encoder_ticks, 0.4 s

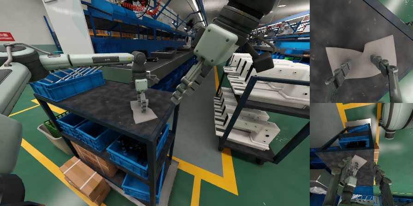R joints 111 25 -76 109 -71 81 -161, 431 78 1046, 14 39 -91, -94 33 0, 61. L joints 112 58 -108 100 -78 89 -5, 539 302 875, 0 0 -100, -70 -71 0, 75. Torso joints 291. Camera 149 39 1175, 78 37 -51, 43 -90 0
3316,2330,1188,3286,1238,2974,216,61,3325,2713,821,3183,1156,3066,1989,75,291

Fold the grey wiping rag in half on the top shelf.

3316,2330,1188,3285,1237,2974,215,61,3319,2713,819,3184,1152,3060,1989,83,291
